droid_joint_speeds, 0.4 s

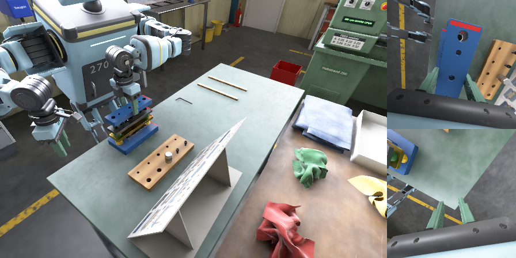R joints 131 78 -108 122 -85 89 -5, 384 -384 152, 0 0 -100, 75 -66 0, 32. L joints 111 -5 -86 91 91 -94 9, 375 -112 158, 0 0 -100, 100 5 0, 56. Torso joints 457. Base. Camera 975 -494 660, -44 60 -67, 78 62 4

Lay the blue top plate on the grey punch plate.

[0.00, 0.00, 0.00, 0.00, 0.00, 0.00, 0.00, 0.71, -0.01, 0.00, -0.01, 0.00, -0.01, 0.01, 0.00, 0.58, 0.000, 0.000, 0.000, 0.000]
